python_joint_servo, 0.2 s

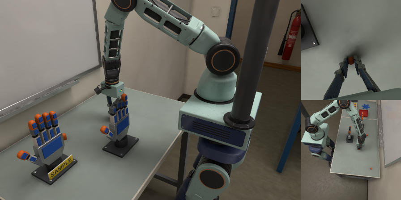R joints -22 55 -27 107 47 31 -127, 497 3 24, 0 0 -100, 100 0 0, 22. Torso joints 435. Base. Camera -125 759 644, 42 -77 -48, -87 -49 1
arm.servo_j([-0.382, 0.952, -0.470, 1.860, 0.817, 0.536, -2.214])
arm.gripper.move(0.022)
torso.move(0.435)
base.move(0.000, 0.000, 0.000)

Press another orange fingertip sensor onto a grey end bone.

arm.servo_j([-0.384, 0.953, -0.472, 1.859, 0.816, 0.536, -2.212])
arm.gripper.move(0.000)
